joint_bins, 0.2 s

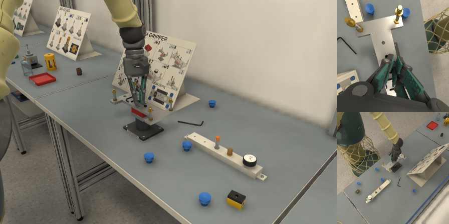R joints 141 -14 6 108 1 -42 148, 666 -106 130, -15 -14 -98, -69 72 0, 9. Torso joints 643. Camera -61 -647 576, 76 44 -48, 50 -87 -1

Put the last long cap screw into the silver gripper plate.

128 127 128 128 128 128 129 0 128
